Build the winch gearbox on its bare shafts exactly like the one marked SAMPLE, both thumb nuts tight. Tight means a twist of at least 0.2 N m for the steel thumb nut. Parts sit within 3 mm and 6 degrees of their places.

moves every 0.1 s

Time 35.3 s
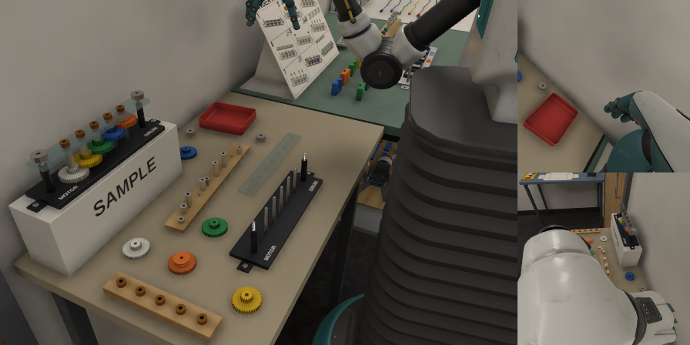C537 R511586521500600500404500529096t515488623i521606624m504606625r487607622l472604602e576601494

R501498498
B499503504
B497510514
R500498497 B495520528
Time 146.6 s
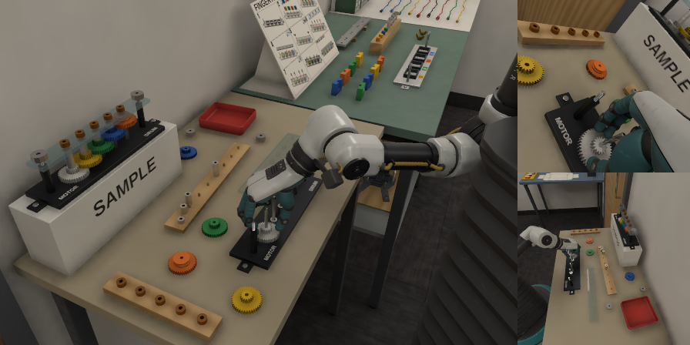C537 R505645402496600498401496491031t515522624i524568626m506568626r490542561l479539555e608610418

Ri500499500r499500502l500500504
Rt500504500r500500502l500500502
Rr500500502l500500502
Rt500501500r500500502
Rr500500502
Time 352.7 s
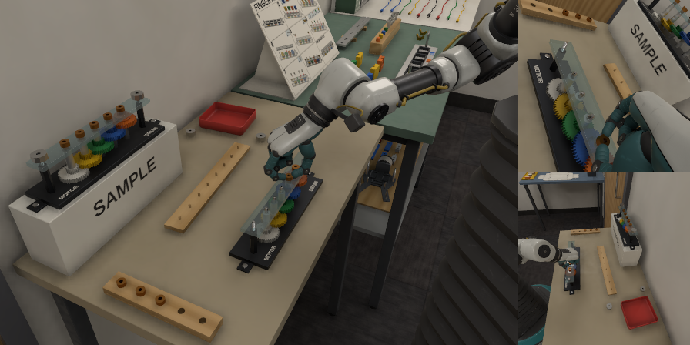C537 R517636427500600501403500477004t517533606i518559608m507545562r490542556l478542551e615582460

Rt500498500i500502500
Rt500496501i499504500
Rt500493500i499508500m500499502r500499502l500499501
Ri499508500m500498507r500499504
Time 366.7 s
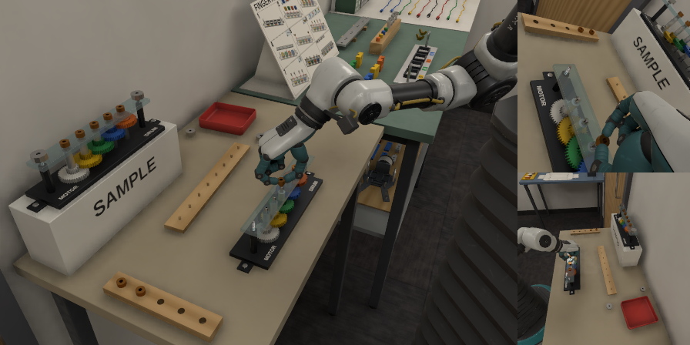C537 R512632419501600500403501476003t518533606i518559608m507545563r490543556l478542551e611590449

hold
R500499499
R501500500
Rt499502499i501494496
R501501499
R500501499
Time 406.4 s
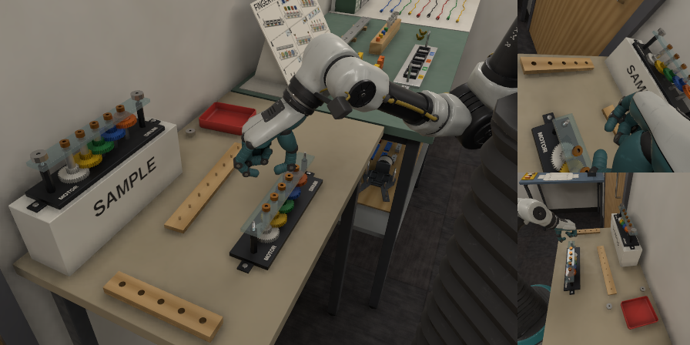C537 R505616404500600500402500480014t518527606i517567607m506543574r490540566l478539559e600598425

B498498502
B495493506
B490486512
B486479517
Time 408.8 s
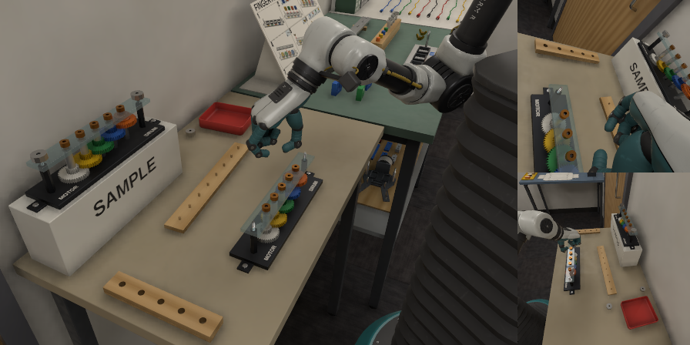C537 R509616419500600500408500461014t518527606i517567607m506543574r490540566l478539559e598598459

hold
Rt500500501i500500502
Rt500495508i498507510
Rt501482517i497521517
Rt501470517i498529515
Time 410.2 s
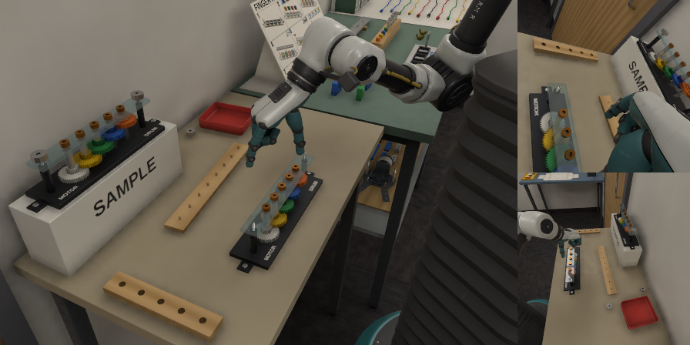C537 R509616421500600500407500462056t515497625i515594626m506543574r490540566l478539559e598598461

R497501518500507500500t500510500i500489500
R497503524500509500500t500510500i500489500
R497504528500510500500t500511500i500489500
R496505532500512500500t500510500i500490500
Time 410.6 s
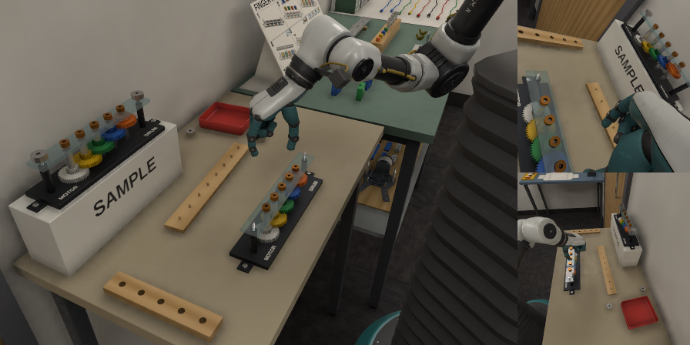C537 R508618430500600500404500474037t515509625i515579626m506543574r490540566l478539559e598594473

R495504536501514500500t500509500i500495500
R494505539501515500500t500499500
R494506541501516501500t500503499i500493499m500500499r500500498l501500499
R496510542500517501500t500503500i500499500m500500501r500499500l501500500
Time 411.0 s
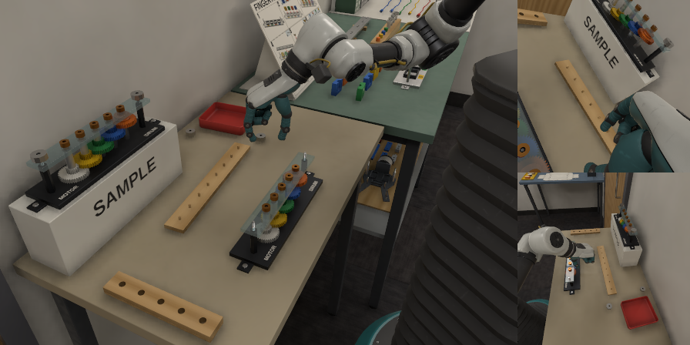C537 R505621447500600500400500495029t515514625i515574626m506543574r490540566l478539559e598585490

R498512542500517500500r500499500
R498515544500516500500t500502500i500500499r500500501
R497516543501514500500t500502500i500501500
R497518542501509500500
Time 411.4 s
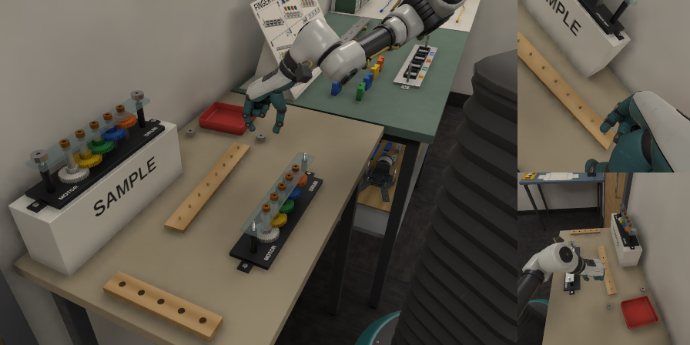C537 R504627465500600500402500517023t515519625i515572625m506543575r490540566l479539559e597572504

R498518540
R498517538
R498516535
R499516530
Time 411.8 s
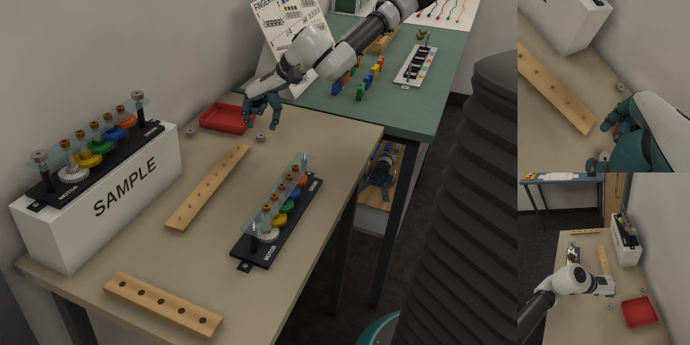C537 R503635482500600500402500520023t515520625i515574626m506543575r490540566l479539559e595560513

R501517527
R501515520
R501513514
R501510509
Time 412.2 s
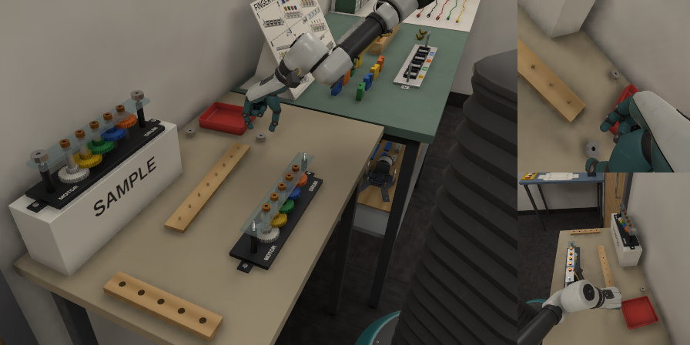C537 R504642491500600500402500520023t515520625i515574626m506543575r490540566l479539559e597560513

R501506505
R500502502
hold
hold
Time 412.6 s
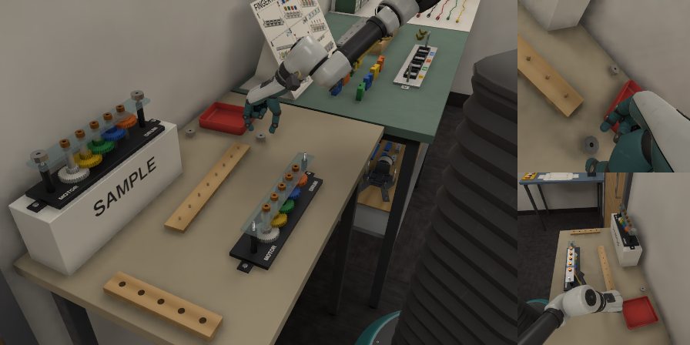C537 R504644493500600500402500520023t515520625i515574626m506543575r490540566l479539559e597562513

hold
R500499499500498500500
R499500498500494500500
R499502498500492500500
R499502498500492500500
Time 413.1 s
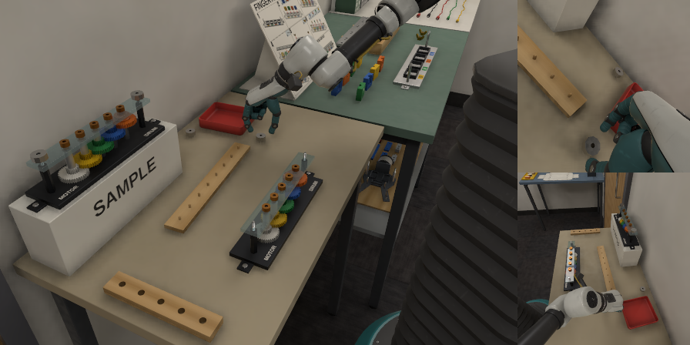C537 R503645493500600500401500513023t515520625i515574626m506543575r490540566l479539559e597562513

R499503498500494500500
R499504498
R500505498
R501505499
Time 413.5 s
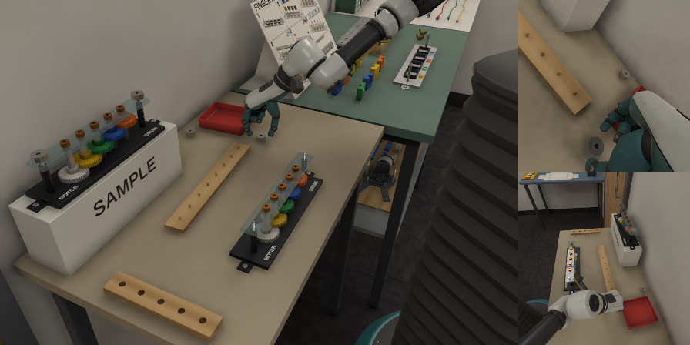C537 R503647492500600500400500508023t515520625i515574626m506543575r490540566l479539559e598564511

R500503499
R500503499
R501502498
R501501499
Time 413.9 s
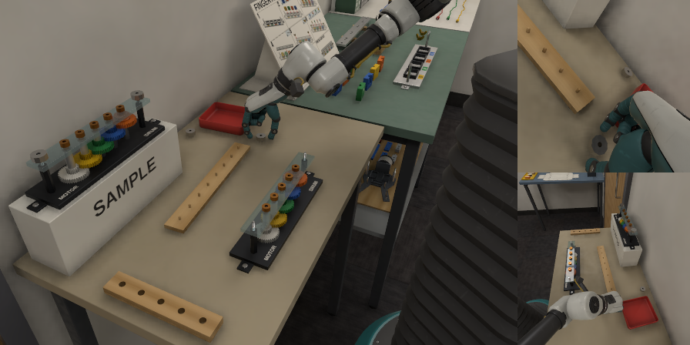C537 R503649492500600500400500508023t515520625i515574626m506543575r490540566l479539559e599566510

hold
R500499499
hold
hold
Rt500506500i500495500
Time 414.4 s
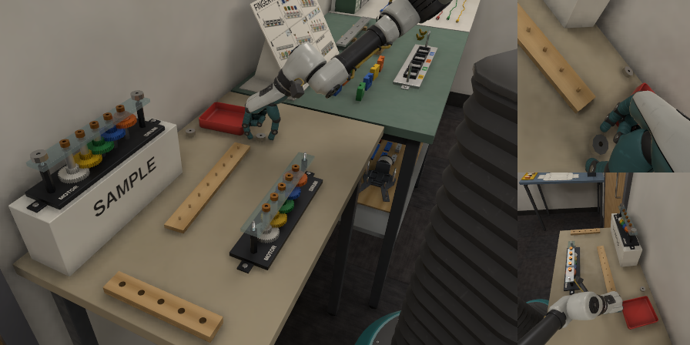C537 R503649492500600500400500508023t515520625i515574626m506543575r490540566l479539559e599567509

hold
Ri500495500
Rt500505500i500494500
Rt500505500i500495500
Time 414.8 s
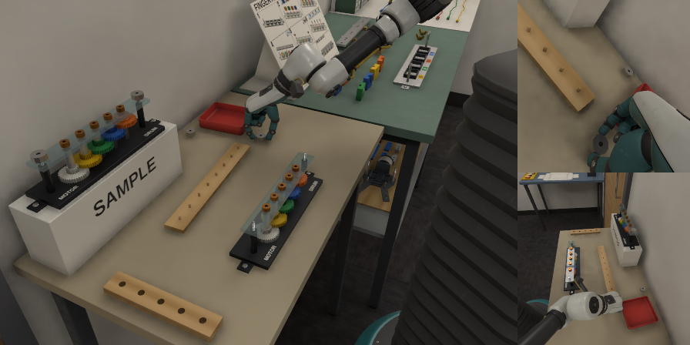C537 R503649492500600500400500508014t516526625i516568626m507543575r490540566l479539559e599567509

Ri500494500
Rt500501499i500498499
Rt500508498i501492498m500500498r500500499l500500499
Rt501514496i502486496m500500497r500500497l500500497
Rt501518495i502483495
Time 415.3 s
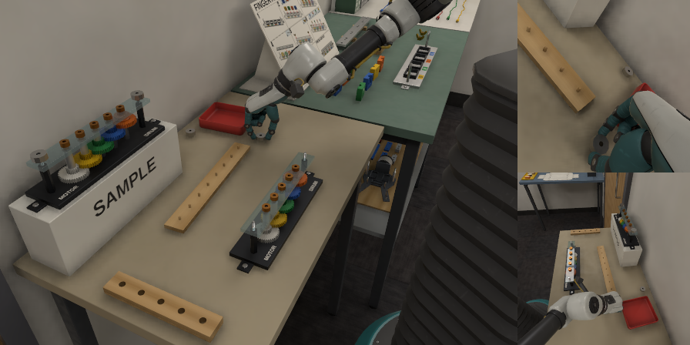C537 R503649492500600500400500508010t515528624i516564625m507543573r490540565l479540558e599567509

Rm500500497r500500497
Rt501513497i501488497m500500497r500500497l500500498
Rt501508498i501493498m500500497l501501498
Rm500500497r500500497l501501498
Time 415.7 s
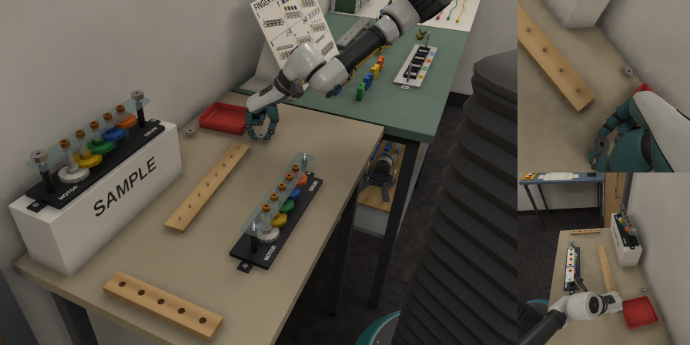C537 R503649492500600500400500508010t515529624i515564626m507543570r490540561l479540555e599567509

Rm500500497r500500497l500501498
Rm500500497l500500498
R500498499
R500496499t500508498m500500497r500501498l500501498
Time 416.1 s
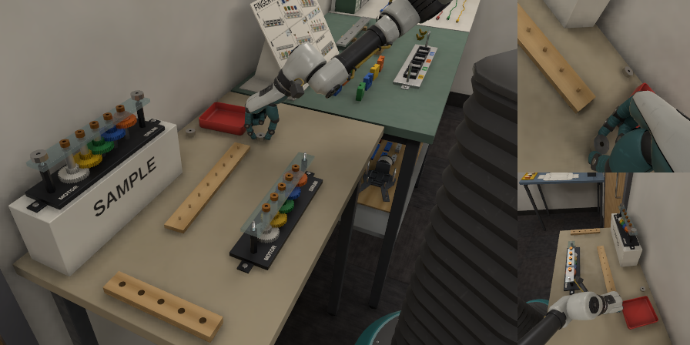C537 R503649492500600500400500508010t515529624i515565625m507543566r490540559l479540553e599567509

R500494499
R500493499
R500492499m500501499r499502499
R500491499
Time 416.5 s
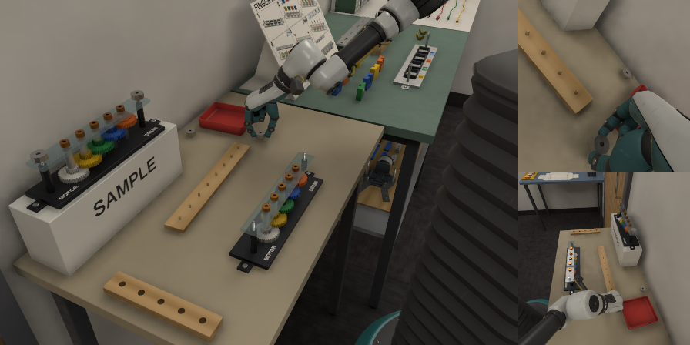C537 R503647492500600500400500508010t515529624i515565625m507544564r490541557l479542552e598564511

R500490498
R500490498
R501491497
R501491496
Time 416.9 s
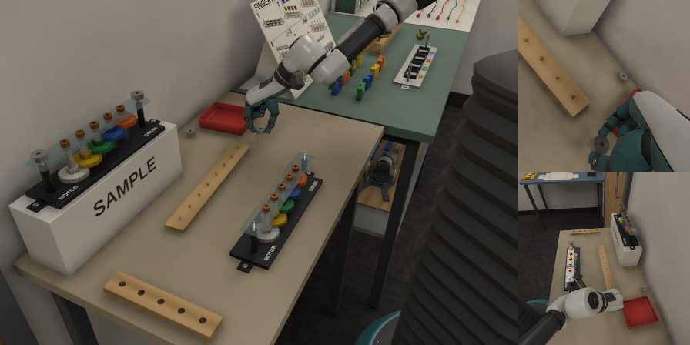C537 R503644492500600500400500508011t515529624i515565625m507544563r490542557l478542551e597560514

R501493496
hold
hold
hold
R501497498
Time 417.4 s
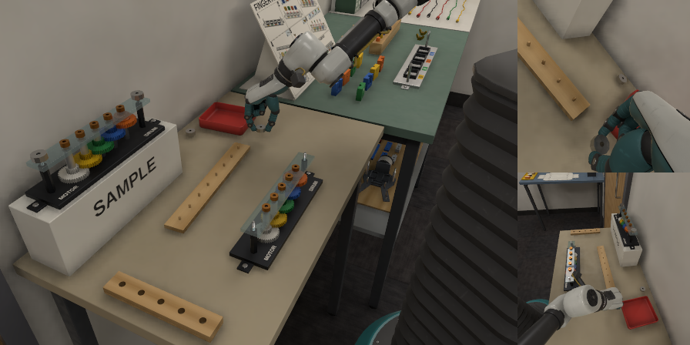C537 R503642491500600500400500508011t515529624i515565625m507544563r490542557l478542551e596558514

R501496497
R500495494
R500495491
R500493487
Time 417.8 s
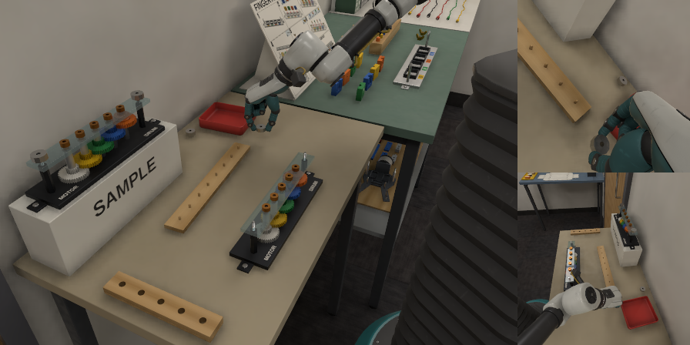C537 R503641489500600500400500508011t515529624i515565625m507544563r490542557l478542551e596558515

R500492484
R500490482
R500489480
R500488477
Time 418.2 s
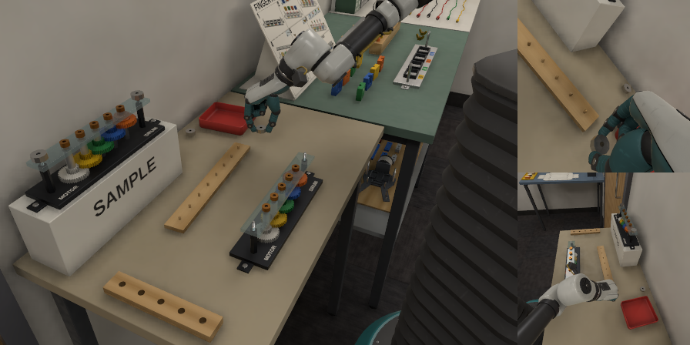C537 R503638482500600500400500508011t515529624i515565625m507544563r490542557l478542551e596560513

R499488475
R499488473
R499488470
R499488469
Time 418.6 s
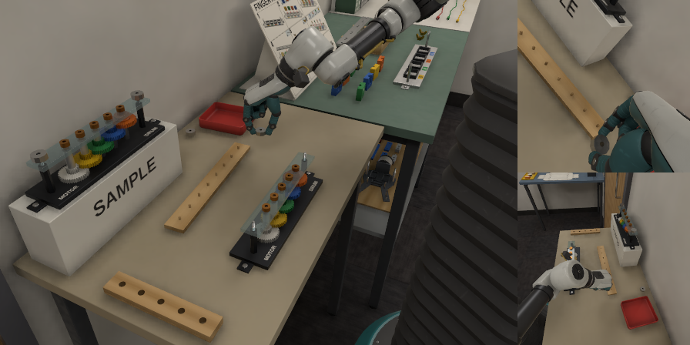C537 R503633472500600500400500508011t515529624i515565625m507544563r490542557l478542551e597568508

R498488468500499500500
R497489467500495500500
R496490465500490500500
R496490465500486500500
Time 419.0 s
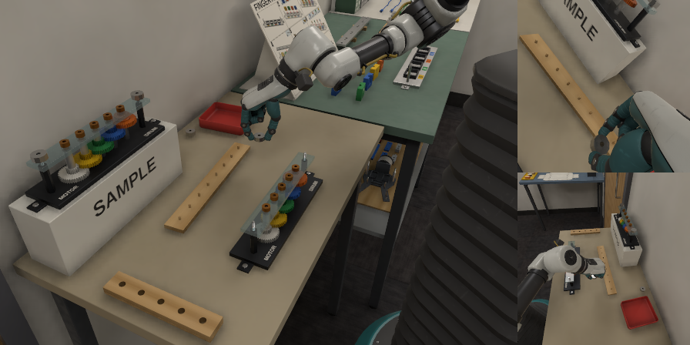C537 R502629458500600500400500501011t515529624i515565625m507544563r490542557l478542551e597579497

R496490464500483500500
R496491464500482500500
R496492463499482500500
R497493462499482500500
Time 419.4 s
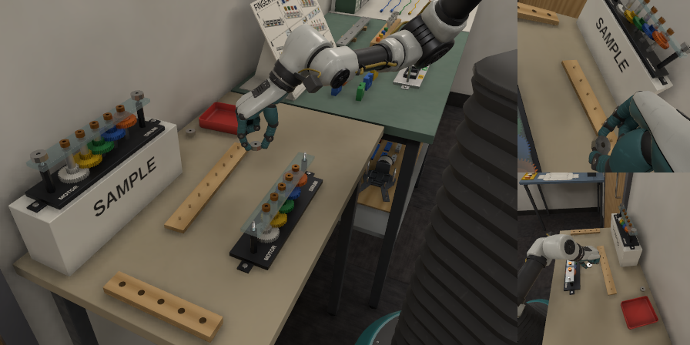C537 R500626444500600500403500477010t515529624i515564625m507544563r490542557l478542551e595586487

R498493461500482500500
R499494462500482500500
R500496463500482500500
R501498464500483500500
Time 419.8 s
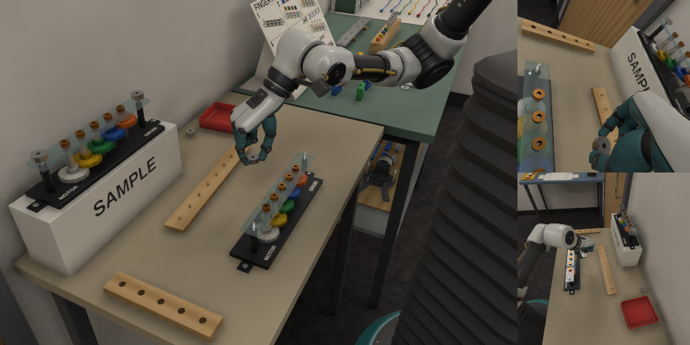C537 R499624428500600500412500452009t515530624i515564625m507544563r490542557l478542551e591592473

R501498464500483500500
R501499465500484500500
R501499466500484500500
R501498468499485500500
